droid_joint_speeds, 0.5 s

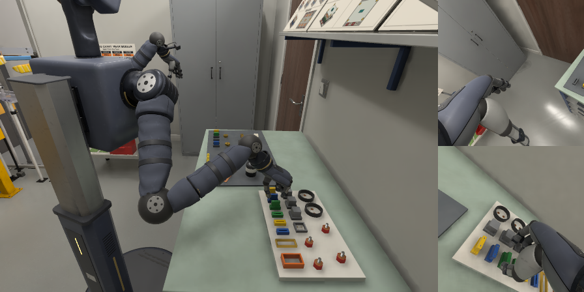R joints -41 17 63 126 26 -79 33, 168 -606 71, 1 -1 -100, 38 -93 1, 21, tips 14 21 124, 16 69 125, 6 45 63, -10 43 57, -22 41 52. L joints 72 11 -39 91 30 -111 41, 615 69 340, 0 0 -100, -100 0 0, 96, tips 15 12 123, 21 -106 124, 4 -106 125, -13 -107 122, -28 -104 102. Torso joints 790. Base. Camera -479 -664 572, 82 35 -45, 39 -92 0

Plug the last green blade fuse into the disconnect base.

[0.44, 0.40, -0.57, 0.01, -0.35, -0.44, 0.44, 0.73, 0.000, 0.003, 0.000, -0.002, 0.004, 0.000, 0.000, -0.002, 0.016, 0.000, -0.004, 0.015, 0.001, -0.004, 0.008, 0.00, 0.00, 0.00, 0.01, 0.00, 0.00, 0.00, 0.00, 0.000, 0.000, 0.000, 0.000, 0.000, 0.000, 0.000, 0.000, 0.000, 0.000, 0.000, 0.000, 0.000, 0.000, 0.000, 0.000, 0.000, 0.000, 0.000]
